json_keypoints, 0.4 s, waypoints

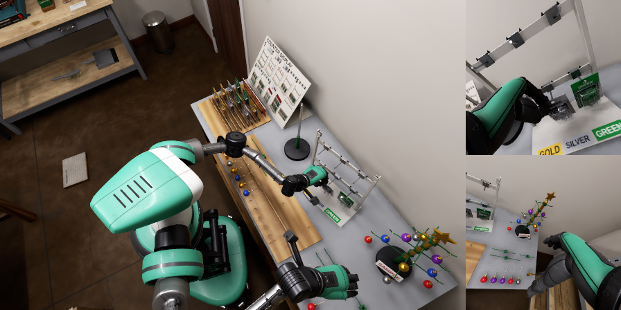R 506 -309 433, 0 0 -100, 100 0 0, 96, tips 15 -12 123, 21 106 124, 4 106 125, -13 107 122, -28 104 102. L 650 92 140, 37 5 -93, -77 -53 -34, 0, tips 15 -40 124, 24 -51 126, 6 -52 125, -10 -43 56, -22 -42 50. Base. Camera 354 -392 1301, -5 51 -86, 98 -12 -13
{"right": {"points": [505.9, -309.4, 553.3, 448.1, -309.4, 433.2, 564.1, -309.3, 433.4], "thumb": [14.9, -12.0, 123.1], "index": [21.1, 105.6, 124.2], "middle": [3.9, 106.3, 125.3], "ring": [-12.5, 106.7, 121.6], "little": [-28.2, 104.4, 102.2]}, "left": {"points": [605.4, 86.1, 251.3, 642.6, 87.0, 136.7, 658.0, 97.7, 143.6], "thumb": [14.7, -39.6, 123.9], "index": [23.9, -50.7, 125.8], "middle": [6.1, -51.6, 125.2], "ring": [-9.9, -42.9, 55.9], "little": [-21.9, -41.7, 50.5]}, "base": [0.0, 0.0, 0.000]}

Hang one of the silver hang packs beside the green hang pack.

{"left": {"points": [617.9, 92.8, 249.5, 655.3, 94.0, 135.0, 670.9, 105.0, 142.0], "thumb": [16.2, -52.4, 119.4], "index": [22.1, -44.4, 123.5], "middle": [5.7, -46.3, 122.6], "ring": [-10.0, -43.1, 55.9], "little": [-21.5, -41.7, 50.4]}}
